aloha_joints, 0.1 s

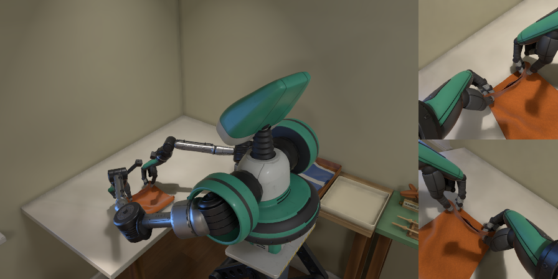R joints 56 19 -48 64 50 -62 22, 626 -68 34, -20 23 -95, 96 21 -15, 0, tips 16 41 123, 24 56 125, 6 55 124, -10 43 56, -22 42 51. L joints 69 22 -73 61 66 -53 30, 632 55 36, -20 -23 -95, -96 21 15, 0, tips 16 -40 124, 24 -54 126, 6 -56 125, -10 -43 56, -22 -42 52. Torso joints 274. Base. Camera -396 830 1072, 52 -68 -51, -80 -60 0
[1.211, 0.392, -1.268, 1.065, 1.155, -0.919, 0.522, 0.00, 0.016, -0.040, 0.124, 0.024, -0.054, 0.126, 0.006, -0.056, 0.125, -0.010, -0.043, 0.056, -0.022, -0.042, 0.052, 0.984, 0.327, -0.843, 1.114, 0.873, -1.090, 0.393, 0.00, 0.016, 0.041, 0.123, 0.024, 0.056, 0.125, 0.006, 0.055, 0.124, -0.010, 0.043, 0.056, -0.022, 0.042, 0.051, 0.274, 0.000, 0.000, 0.000]

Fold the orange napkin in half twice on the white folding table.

[1.211, 0.392, -1.268, 1.067, 1.156, -0.922, 0.522, 0.00, 0.016, -0.048, 0.122, 0.022, -0.050, 0.124, 0.006, -0.052, 0.123, -0.010, -0.043, 0.057, -0.022, -0.042, 0.052, 0.984, 0.329, -0.841, 1.116, 0.876, -1.093, 0.392, 0.00, 0.016, 0.053, 0.119, 0.023, 0.050, 0.123, 0.005, 0.049, 0.122, -0.010, 0.043, 0.056, -0.021, 0.042, 0.051, 0.274, 0.000, 0.000, 0.000]
